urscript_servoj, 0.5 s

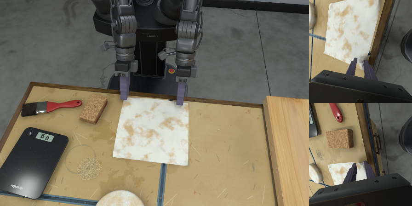R joints -66 43 -42 113 -10 20 129, 538 5 913, 45 0 -89, -89 0 -45, 27. L joints -42 22 -46 125 -14 13 -80, 539 217 914, 45 0 -89, -89 0 -45, 26. Torso joints 552. Camera 1075 187 1679, -55 -7 -83, -12 99 0
servoj([-1.1468, 0.7464, -0.7401, 1.9706, -0.1807, 0.3552, 2.2594]) # right
rq_move(192) # right
servoj([-0.7362, 0.3806, -0.8109, 2.1731, -0.2460, 0.2268, -1.3999]) # left
rq_move(195) # left
set_torso([0.552])

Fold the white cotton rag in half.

servoj([-0.8683, 0.7338, -0.5299, 1.6745, -0.0544, 0.8116, 2.0365]) # right
servoj([-0.5958, 0.4687, -0.6822, 1.8692, -0.0892, 0.7264, -1.5461]) # left
rq_move(188) # left
